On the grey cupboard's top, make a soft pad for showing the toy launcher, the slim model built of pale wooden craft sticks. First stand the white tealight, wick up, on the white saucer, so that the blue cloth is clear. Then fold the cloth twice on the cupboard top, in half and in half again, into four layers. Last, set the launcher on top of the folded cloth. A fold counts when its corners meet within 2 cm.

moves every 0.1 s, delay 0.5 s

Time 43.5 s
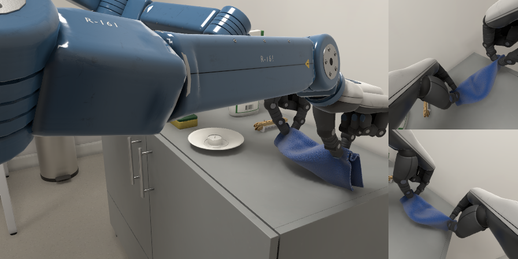C522 R572575417516596521579475555000t522555675i524579676m509564589r486561580l469559572e458512308 L554579456516598495406514468000t522447675i523420676m510436589r486439579l469440572e439518535

hold
L498498500501500500500
hold
hold
hold
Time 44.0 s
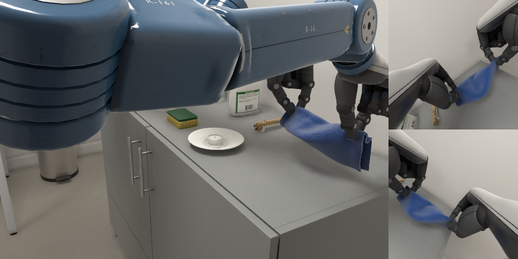C522 R576571420510598518580481557000t522555675i524579676m509564589r486561580l469559572e466512314 L556572459522598497407520468000t522447675i523420676m510436589r486439579l469440572e440515538

hold
hold
hold
R496490503499500501500 L497499500495500500500
R492480507498500502500 L495500501489500500500e496502511
R490470511498500503500 L492501503484499500500e495498520
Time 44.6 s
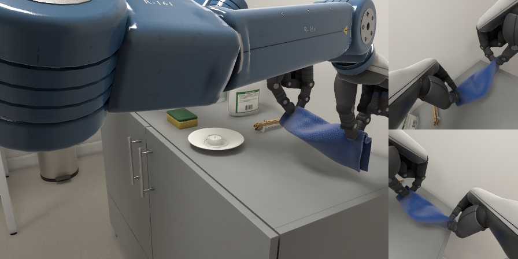C522 R576570420511598519580481557000t522555675i524579676m509564589r486561580l469559572e466512314 L556572459522598498407520468000t522447675i523420676m510436589r486439579l469440572e440514538

R488468513498500504500 L491500504482499500500e494496524
R488468513498500505500 L491500503481499501500e490504521
R487468513498500505500 L492500502482499501500e487512517
R488467512498500505500 L493501501484499501500e487515512
R488467513498500505500 L494501501487499500500
R488467513498500505500 L496499501
R488469513498500505500 L497499501497500500500
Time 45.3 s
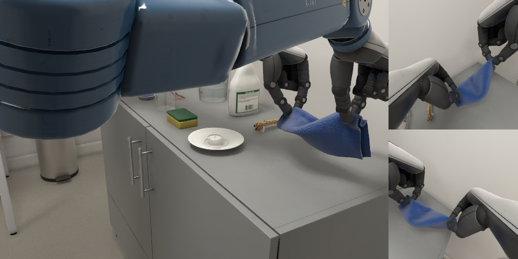C522 R573560424506598516581485557000t522555675i524579676m509564589r486561580l469559572e469509315 L553573458521595477408512464000t522447675i523420676m510436589r486439579l469440572e437515548

R489472511498499504500
R491477509498499503500
R494486505
hold
R498498500500500501500
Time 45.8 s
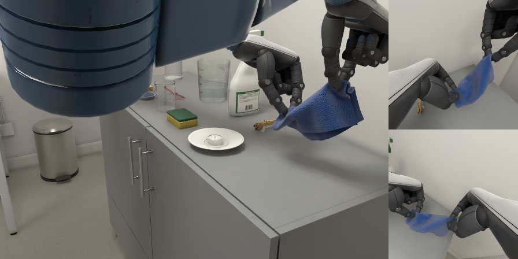C522 R567545430499599513582494556000t522555675i524578676m509564589r486561580l469559572e475506319 L551573457521589459408503460000t522447675i523421676m510436589r486439579l469440572e432520553

hold
hold
L499499501
Li501508498
L496499505497500498500t500497499i500504499m500501502r500501502l501501502
